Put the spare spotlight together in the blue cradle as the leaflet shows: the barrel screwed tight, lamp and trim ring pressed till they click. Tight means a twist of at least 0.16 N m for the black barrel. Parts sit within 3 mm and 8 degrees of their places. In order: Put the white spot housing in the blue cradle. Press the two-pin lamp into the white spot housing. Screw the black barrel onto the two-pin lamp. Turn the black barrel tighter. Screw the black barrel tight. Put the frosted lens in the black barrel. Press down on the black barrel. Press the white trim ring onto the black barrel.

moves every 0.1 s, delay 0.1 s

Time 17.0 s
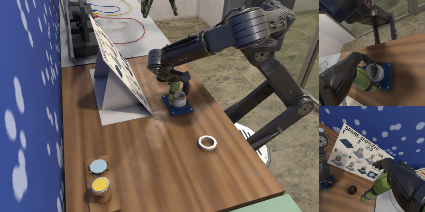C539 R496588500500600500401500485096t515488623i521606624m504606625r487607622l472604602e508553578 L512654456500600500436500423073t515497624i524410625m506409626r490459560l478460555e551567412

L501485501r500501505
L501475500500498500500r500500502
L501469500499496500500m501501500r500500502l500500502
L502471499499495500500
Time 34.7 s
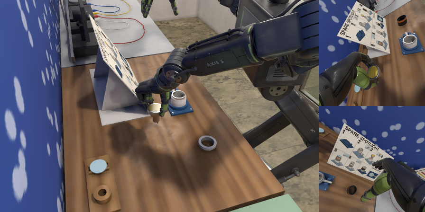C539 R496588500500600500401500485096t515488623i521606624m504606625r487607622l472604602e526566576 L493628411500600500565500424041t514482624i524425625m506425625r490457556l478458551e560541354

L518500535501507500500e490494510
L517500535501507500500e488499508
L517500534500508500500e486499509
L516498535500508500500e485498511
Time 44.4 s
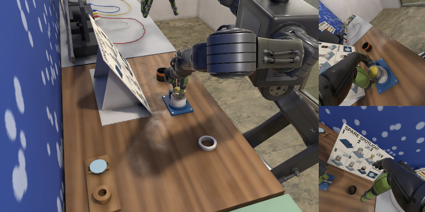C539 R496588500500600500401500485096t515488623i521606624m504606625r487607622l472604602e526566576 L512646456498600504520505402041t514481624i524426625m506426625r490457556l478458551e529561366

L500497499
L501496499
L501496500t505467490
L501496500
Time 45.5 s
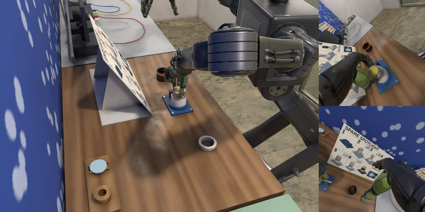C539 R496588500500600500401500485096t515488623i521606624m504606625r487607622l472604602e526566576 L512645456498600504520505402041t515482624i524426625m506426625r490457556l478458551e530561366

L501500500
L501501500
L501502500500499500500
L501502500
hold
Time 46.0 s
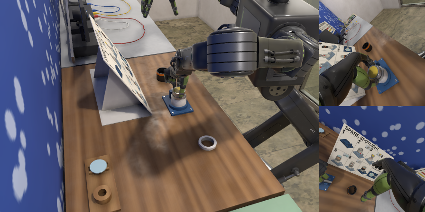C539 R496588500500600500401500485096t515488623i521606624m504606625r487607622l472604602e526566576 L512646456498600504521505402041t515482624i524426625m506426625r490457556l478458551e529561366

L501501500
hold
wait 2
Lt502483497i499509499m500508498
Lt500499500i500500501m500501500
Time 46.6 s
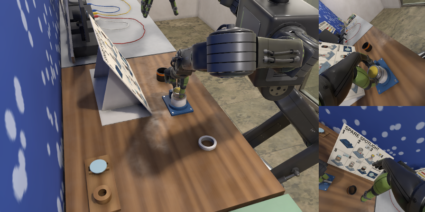C539 R496588500500600500401500485096t515488623i521606624m504606625r487607622l472604602e526566576 L513646456498600504521505402042t515483624i524425626m506426625r490457556l478458551e529561366

Lt500502500i500498500m500498500
Lt500504500i500496500m500496500
L501501499t500510499i500490499m500490499r500501502l500501501
Lt500513500i500486500m500487500r500503503l501503503
Lt500509500i500492500m500491500r500502506l500501504
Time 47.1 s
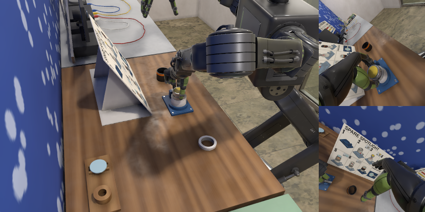C539 R496588500500600500401500485096t515488623i521606624m504606625r487607622l472604602e526566576 L512647456498600504521505402061t515492624i524416625m507416625r490459557l478459552e529562366

Lt500503500r500501504l500501503
Lt500499500l500499504
Lr500499504l501501504
L501494500l501501504
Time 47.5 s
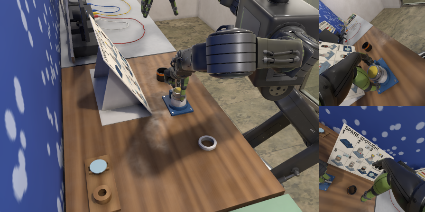C539 R496588500500600500401500485096t515488623i521606624m504606625r487607622l472604602e526566576 L513647456498600504521505402067t515495624i524413626m507412625r490459562l478460557e529562366

L501485500
L501477498r500500502
L501472496499499500500r500501501
L498473487499497500500r500501501
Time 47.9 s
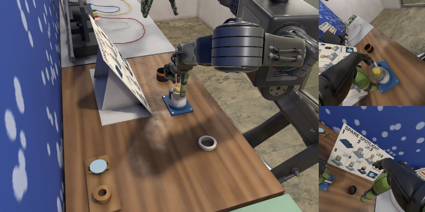C539 R496588500500600500401500485096t515488623i521606624m504606625r487607622l472604602e526566576 L512637455498600504522504403067t515494624i524413626m507412625r490459566l479461559e533556364

L494477474499496500500t500499500
L491482463499495499500
L490487460499495499500e531503473
L489492461499495499500e528498481
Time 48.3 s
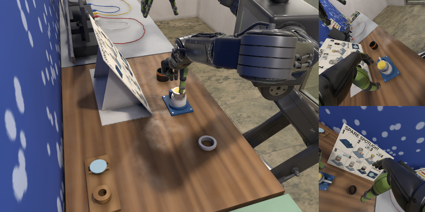C539 R496588500500600500401500485096t515488623i521606624m504606625r487607622l472604602e526566576 L509630441499600503528503404066t515494624i524413626m507412625r490460566l479461559e545557353

L488495464499495499500e524503483
L488497465499496499500
L487499465499496499500
L486500464499497500500
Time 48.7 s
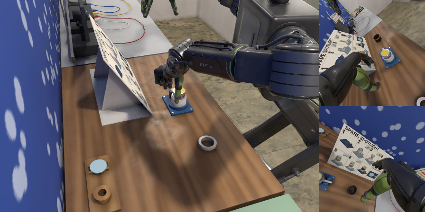C539 R496588500500600500401500485096t515488623i521606624m504606625r487607622l472604602e526566576 L502629424500600502535502406066t515494624i524413626m507412625r490460566l479461559e555561345

L486499464498497500500e514504492
L487498466499497500500e513501494
L489499471499497500500e509505495
L491501477
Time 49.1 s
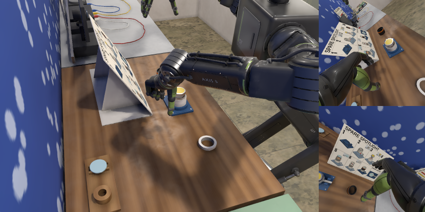C539 R496588500500600500401500485096t515488623i521606624m504606625r487607622l472604602e526566576 L497629411500600501539501408066t515494624i524413626m507412625r490460566l479461559e561564342

L493500484499499500500
L496500491
L499499497
hold
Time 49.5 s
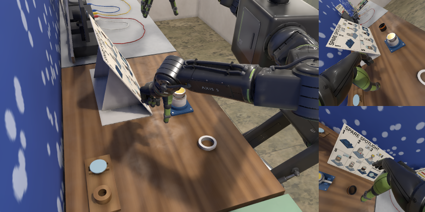C539 R496588500500600500401500485096t515488623i521606624m504606625r487607622l472604602e526566576 L495630406500600500540500408066t515494624i524413626m507412625r490460566l479461559e562565341

hold
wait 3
L501499501
L501499502
hold
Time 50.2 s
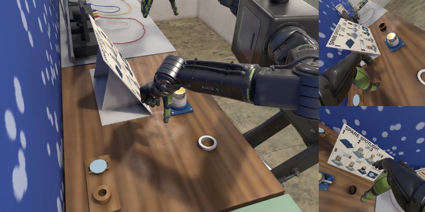C539 R496588500500600500401500485096t515488623i521606624m504606625r487607622l472604602e526566576 L495630406500600500540500408066t515494624i524413626m507412625r490460566l479461559e562565341

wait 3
Ri501500500r500492501l500499501
Ri502500500m501500500r500462496l502480507
Rm502500500r502437471l505448498
Ri502500500m502500500r502445450l507437471
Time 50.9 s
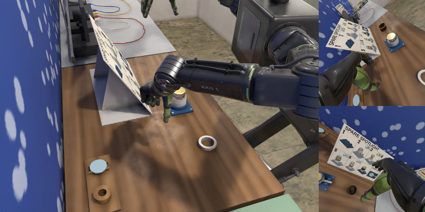C539 R496588500500600500401500485096t515488623i522605624m504606625r487582621l473593607e526566576 L495630406500600500540500408066t515494624i524413626m507412625r490460566l479461559e562565341

Rr502472451l505457452
Rr501495472l502486460
Rl500500482
Rr500501497
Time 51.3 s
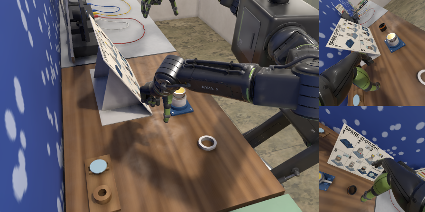C539 R496588500500600500401500485096t515488623i524605624m506606625r490540568l478539562e526566576 L495630406500600500540500408066t515494624i524413626m507412625r490460566l479461559e562565341

R502504502500499500500t500501500m500499500r500500498l501500498
R503511503500496500500
R503521506500493500500t500503501i500497501m500498500
R503529509500491500500t500501501i500498501
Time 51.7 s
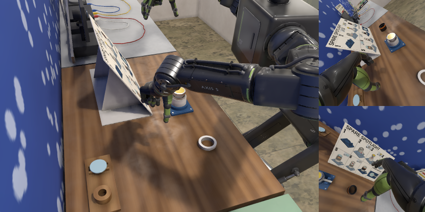C539 R496593501500600500402500479096t515489623i524605624m506605625r490540566l479539560e528570579 L495630406500600500540500408066t515494624i524413626m507412625r490460566l479461559e562565341

R503534510500490500500t500503501i500497501m500497500
R504535509499490500500
R504536507499490500500t500504501m500499500
R503536506500490500500t500509502i500497501m500497501r500500499l500500499
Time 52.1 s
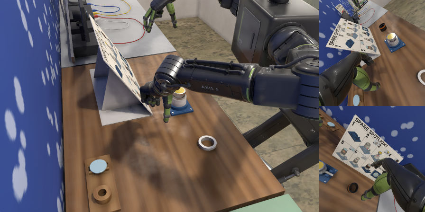C539 R497607504500600500406500467096t515492624i524602626m506603625r490540566l479539560e535580587 L495630406500600500540500408066t515494624i524413626m507412625r490460566l479461559e562565341

R502536506500491500500t500503501i500499500m500498500r501500500l500501500
R502536505500491501500t500510502i500495501m500494500r500500498l500500498
R502536505500492501500t500500499i500499500m500496500r500500501l500500501
R502535505500493500500i500502499m500497500
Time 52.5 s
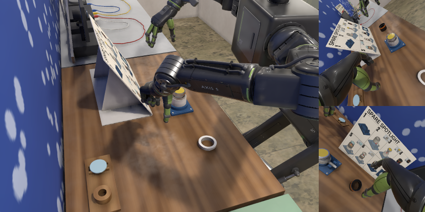C539 R498623507500600500411500453083t515499626i524595627m506599625r490540565l479539559e542588591 L495630406500600500540500408066t515494624i524413626m507412625r490460566l479461559e562565341

R502535504500493500500t500497498i500505498m500497500r500500501l500500501
R501536503500493500500t500499499i500505498
R501534503499494500500t500501500i500504499m500499500e510507505
R501529503499495501500t500513501i500501500m500494500r500500498l501500498
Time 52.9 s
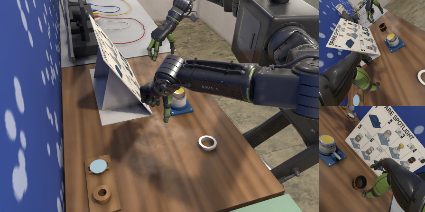C539 R498639508501600500417501444082t515498624i523595627m506595625r490540566l478539560e547592593 L495630406500600500540500408066t515494624i524413626m507412625r490460566l479461559e562565341

R501522502500497501500t500502500i501498498m500498500r500501500l501500500
R502516501500498500500t500505501i500505499m500497500
R501509500t500512500i500499500m500493500r500501498l500500498
Rt500497500i500501499m500501500r500500501l500500501
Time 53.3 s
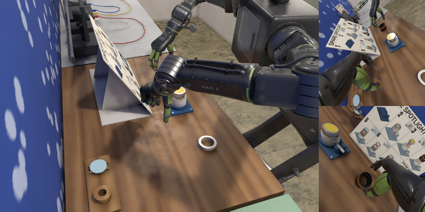C539 R498648509500600500420500441073t515506626i524599627m506591626r490541565l479539559e548594594 L495630406500600500540500408066t515494624i524413626m507412625r490460566l479461559e562565341

Rt500494499i500496499r500499501l500500501
Ri501500498
hold
hold
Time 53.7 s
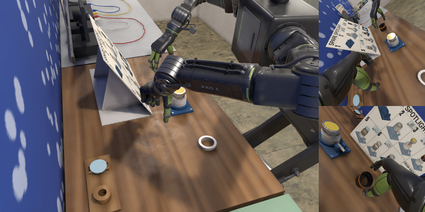C539 R498649509500600500420500441077t515501625i524593626m506593626r490540566l479539560e548594594 L495630406500600500540500408066t515494624i524413626m507412625r490460566l479461559e562565341

hold
R502498500
hold
hold
hold
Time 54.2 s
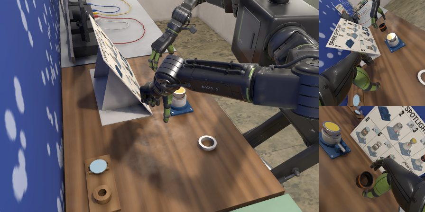C539 R498648509500600500420500441078t515500625i524593626m506593625r490540566l479539560e548594594 L495630406500600500540500408066t515494624i524413626m507412625r490460566l479461559e562565341

R500501500t500503500m500499500r500500499l500500499
R500503500t500507501i499498500m500496500r500500498l500500498
R500506499t500502500i499500500m500499500r500500499l500500499
R499508499t500505500i500497500m500497500r500501499l500500499
R499509499t500498500i500501500m501500500r500500501l500500501
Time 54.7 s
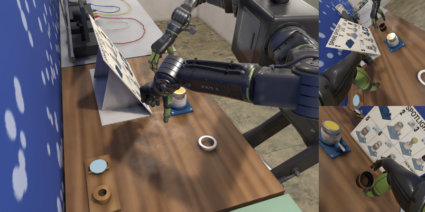C539 R498651508500600500420500441072t515505625i523592626m506591626r490540565l479539559e547595593 L495630406500600500540500408066t515494624i524413626m507412625r490460566l479461559e562565341

R500510499t500504500i500498500m500497500r500500499l500500499
R500509500t500497500m500501500r500500501l500500501
R501507500i500502500m500501500
R501505500i500499500m500501500
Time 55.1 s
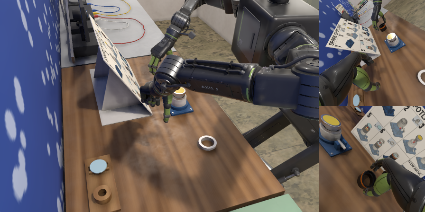C539 R497655508500600500420500441070t515505625i523591626m506590626r490540565l478539559e547597593 L495630406500600500540500408066t515494624i524413626m507412625r490460566l479461559e562565341

hold
R501500501
Rt500503500i500497500m500494500
Rt500510500i500490500m500488500
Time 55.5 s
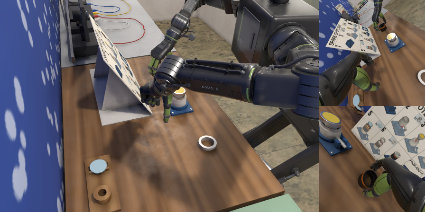C539 R498656508500600500420500441071t515503625i523590626m506589626r490540566l478539560e547597593 L495630406500600500540500408066t515494624i524413626m507412625r490460566l479461559e562565341

Ri500490500m500488500
Rt500509500i500490500m500495500
Rt500497500i500496500
Rt500500499i500499499m500497499
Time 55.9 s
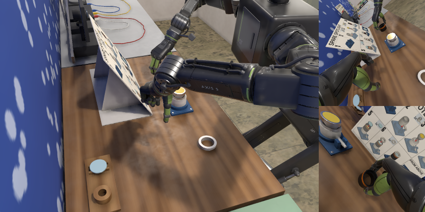C539 R498656508500600500420500441056t515509625i524580626m506580626r490540566l478539560e547597593 L495630406500600500540500408066t515494624i524413626m507412625r490460566l479461559e562565341

Rt500509499i500496499m500493498r500500498l501500498
Rt501519498i499493499m500491498r500500497
Rt501521498i499492499m500491498l501501497
Rt501522497i499490499m500488498r500500497
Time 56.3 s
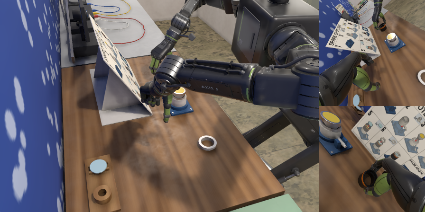C539 R498656508500600500420500441052t515511624i523579625m506578625r490540563l479539557e547597593 L495630406500600500540500408066t515494624i524413626m507412625r490460566l479461559e562565341

Ri499489499r500500497l501500498
Rl500500498
Rm500488497r500500497l500500498
R500498500
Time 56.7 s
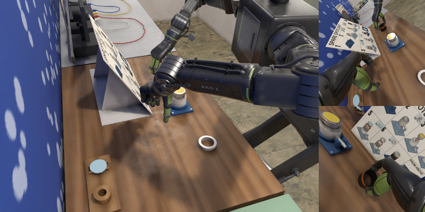C539 R498656508500600500420500441052t515511624i524579625m506578625r491540560l479540554e547597593 L495630406500600500540500408066t515494624i524413626m507412625r490460566l479461559e562565341

R500492499500499500500r500500497l500501498
R501485498
R502478497500498500500
R503473495500497500500r499501499l500501498
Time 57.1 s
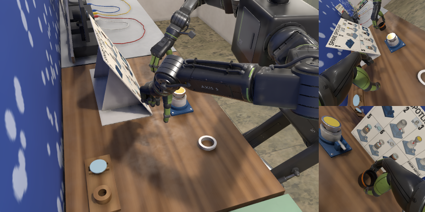C539 R498651507500600500421500439052t515511624i524579625m506578625r491540558l479541553e547595593 L495630406500600500540500408066t515494624i524413626m507412625r490460566l479461559e562565341

R504472489500496500500
R505473482500494500500
R507475476500492500500r500501499
R509477473500491500500e476492486
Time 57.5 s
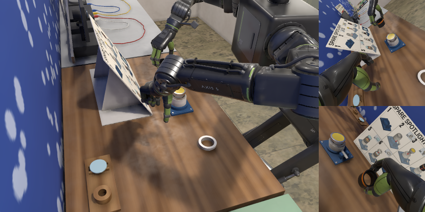C539 R500638499500600500427500431052t515511624i524579625m506578625r490541557l478542551e541593590 L495630406500600500540500408066t515494624i524413626m507412625r490460566l479461559e562565341

R511481471500491500500
R511485470500491500500r500502499
R511489470500491500500
R510492471500492500500
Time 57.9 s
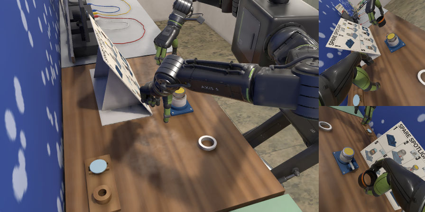C539 R504633486500600500438500422052t515511624i524579625m506578625r490543556l478542551e529591582 L495630406500600500540500408066t515494624i524413626m507412625r490460566l479461559e562565341

R510493470500492500500
R510494468499492500500
R510496468499491500500
R510496469500491500500
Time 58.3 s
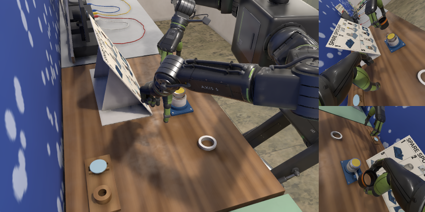C539 R508631473500600500447500415052t515511624i524579625m506578625r490543556l478542551e518591571 L495630406500600500540500408066t515494624i524413626m507412625r490460566l479461559e562565341

R510497470500492500500
R510499472499492501500
R508503476499493501500
R506507481500495500500
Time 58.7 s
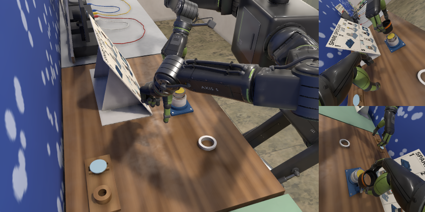C539 R511631461500600500457500410052t515511624i524579625m506578625r490543556l478542551e511591559 L495630406500600500540500408066t515494624i524413626m507412625r490460566l479461559e562565341

R504508487500497500500e493503486
R503507492499498500500e497502492
R502503497
hold
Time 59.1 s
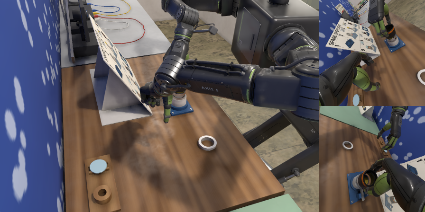C539 R512634457500600499460500408052t515511624i524579625m506578625r490543556l478542551e509592555 L495630406500600500540500408066t515494624i524413626m507412625r490460566l479461559e562565341

hold
hold
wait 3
R501499502
hold
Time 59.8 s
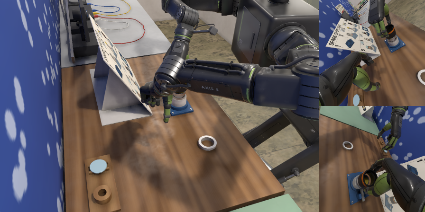C539 R512634457500600499460499408052t515511624i524579625m506578625r490543556l478542551e509593555 L495630406500600500540500408066t515494624i524413626m507412625r490460566l479461559e562565341

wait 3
R501500500
R500501500
R500502499
R500502499
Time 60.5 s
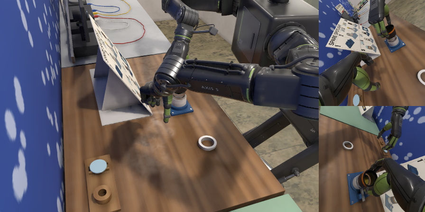C539 R512635456500600499460499408052t515511624i524579625m506578625r490543556l478542551e509593555 L495630406500600500540500408066t515494624i524413626m507412625r490460566l479461559e562565341

R501501500
R501500501
R501500501
hold
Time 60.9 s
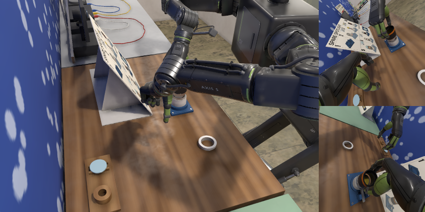C539 R512636456500600499460499408052t515511624i524579625m506578625r490543556l478542551e509594554 L495630406500600500540500408066t515494624i524413626m507412625r490460566l479461559e562565341

hold
hold
R501500501
R501501501
R501502501
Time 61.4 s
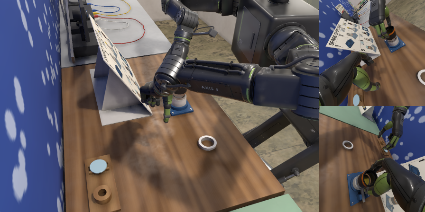C539 R512636456500600499460499408052t515511624i524579625m506578625r490543556l478542551e509594554 L495630406500600500540500408066t515494624i524413626m507412625r490460566l479461559e562565341

R501502502
R501503502
R501503501
R501503501
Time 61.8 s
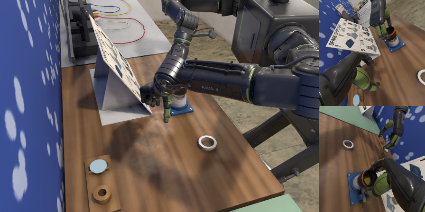C539 R512638456500600499460499408052t515511624i524579625m506578625r490543556l478542551e509595555 L495630406500600500540500408066t515494624i524413626m507412625r490460566l479461559e562565341

R501503501
R501503501
R501503501
R501502501
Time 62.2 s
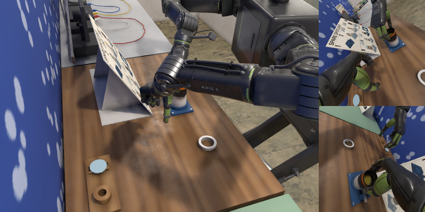C539 R512640456500600499460499408052t515511624i524579625m506578625r490543556l478542551e509596555 L495630406500600500540500408066t515494624i524413626m507412625r490460566l479461559e562565341

R500502501
hold
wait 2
R501499500
R501500500
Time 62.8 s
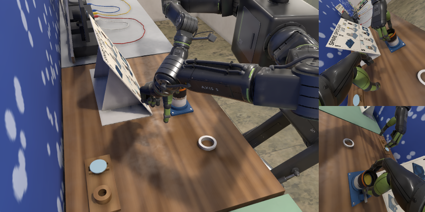C539 R512640456500600499460499408052t515511624i524579625m506578625r490543556l478542551e509597555 L495630406500600500540500408066t515494624i524413626m507412625r490460566l479461559e562565341

hold
R502501501t502521497m500488497
R502501501
R501501501
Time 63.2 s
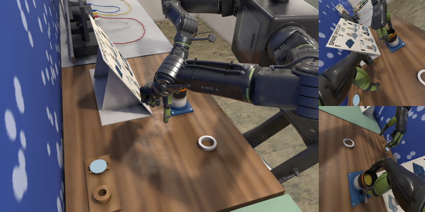C539 R512641456500600499460499408052t516511625i524579625m506578625r490543556l478542551e509597554 L495630406500600500540500408066t515494624i524413626m507412625r490460566l479461559e562565341

R500501501
R501501501
R501501501
hold
L501499501
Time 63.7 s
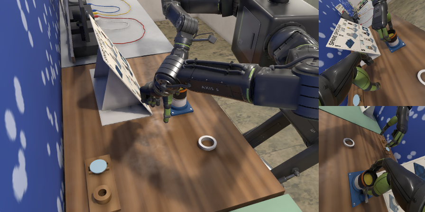C539 R512642456500600499460499408052t516511624i524578625m506577625r490543556l478542551e509597554 L495630406500600500540500408066t515494624i524413626m507412625r490460566l479461559e562565341

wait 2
R500501502500507500500
R500501502500515500500
R501501502500519500500
R501501502501520500500
